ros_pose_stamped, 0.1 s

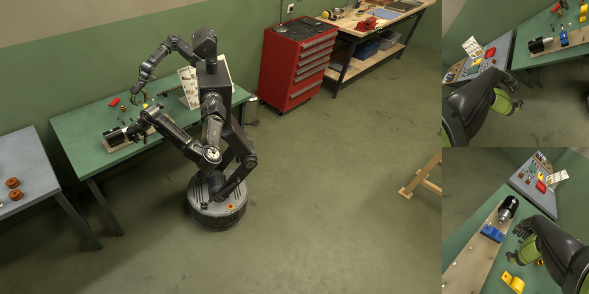R 468 -173 1039, -2 5 -100, 86 51 0, 48, tips 15 16 124, 21 78 125, 4 78 125, -12 78 121, -28 80 109. L 398 323 1158, 0 1 -100, -87 50 0, 26, tips 15 -26 124, 23 -68 126, 6 -68 125, -10 -40 66, -21 -39 60. Base. Camera 146 1225 1980, -10 -70 -71, -99 14 0
right_pose: {position: {x: 0.4677, y: -0.1732, z: 1.0389}, orientation: {x: -0.494, y: -0.869, z: -0.015, w: 0.022}}
right_gripper: {position: 0.0476}
right_thumb: {thumb_x: 0.0151, thumb_y: 0.0156, thumb_z: 0.1245}
right_index: {index_x: 0.0210, index_y: 0.0780, index_z: 0.1254}
right_middle: {middle_x: 0.0037, middle_y: 0.0784, middle_z: 0.1251}
right_ring: {ring_x: -0.0123, ring_y: 0.0783, ring_z: 0.1214}
right_little: {little_x: -0.0276, little_y: 0.0802, little_z: 0.1093}
left_pose: {position: {x: 0.3980, y: 0.3233, z: 1.1580}, orientation: {x: -0.502, y: 0.865, z: 0.002, w: 0.004}}
left_gripper: {position: 0.0263}
left_thumb: {thumb_x: 0.0145, thumb_y: -0.0263, thumb_z: 0.1244}
left_index: {index_x: 0.0233, index_y: -0.0675, index_z: 0.1258}
left_middle: {middle_x: 0.0064, middle_y: -0.0676, middle_z: 0.1252}
left_ring: {ring_x: -0.0097, ring_y: -0.0402, ring_z: 0.0661}
left_little: {little_x: -0.0214, little_y: -0.0390, little_z: 0.0596}
base: {forward: 0.0000, left: 0.0000, turn_left: 0.000}

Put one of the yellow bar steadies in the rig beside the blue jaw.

right_pose: {position: {x: 0.4519, y: -0.2101, z: 1.0730}, orientation: {x: -0.494, y: -0.870, z: -0.009, w: 0.014}}
right_index: {index_x: 0.0210, index_y: 0.0778, index_z: 0.1254}
right_middle: {middle_x: 0.0037, middle_y: 0.0783, middle_z: 0.1251}
right_ring: {ring_x: -0.0123, ring_y: 0.0788, ring_z: 0.1214}
right_little: {little_x: -0.0276, little_y: 0.0803, little_z: 0.1093}
left_pose: {position: {x: 0.3981, y: 0.3233, z: 1.1580}, orientation: {x: -0.502, y: 0.865, z: 0.003, w: 0.004}}
left_gripper: {position: 0.0266}
left_thumb: {thumb_x: 0.0146, thumb_y: -0.0263, thumb_z: 0.1244}
left_middle: {middle_x: 0.0065, middle_y: -0.0678, middle_z: 0.1253}
left_ring: {ring_x: -0.0098, ring_y: -0.0400, ring_z: 0.0667}
left_little: {little_x: -0.0214, little_y: -0.0391, little_z: 0.0600}
base: {forward: 0.0000, left: 0.0001, turn_left: 0.000}
